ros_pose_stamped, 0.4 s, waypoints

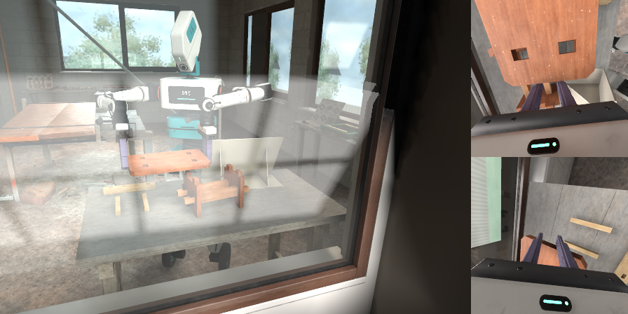R 669 -117 218, 43 24 -87, -74 -47 -49, 36. L 475 192 202, -1 1 -100, -85 -53 1, 36. Base. Camera 1854 511 668, -94 -13 -30, -14 99 2
right_pose: {position: {x: 0.6686, y: -0.1173, z: 0.2179}, orientation: {x: -0.847, y: 0.469, z: -0.133, w: 0.214}}
right_gripper: {position: 0.0361}
left_pose: {position: {x: 0.4753, y: 0.1919, z: 0.2023}, orientation: {x: -0.874, y: 0.486, z: 0.009, w: 0.002}}
left_gripper: {position: 0.0357}
base: {forward: 0.0000, left: 0.0000, turn_left: 0.000}

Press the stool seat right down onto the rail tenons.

right_pose: {position: {x: 0.6470, y: 0.0177, z: 0.2214}, orientation: {x: -0.857, y: 0.447, z: -0.118, w: 0.230}}
right_gripper: {position: 0.0357}
left_pose: {position: {x: 0.4554, y: 0.2901, z: 0.2082}, orientation: {x: -0.887, y: 0.462, z: 0.003, w: 0.000}}
left_gripper: {position: 0.0358}
base: {forward: -0.0002, left: 0.0000, turn_left: 0.000}
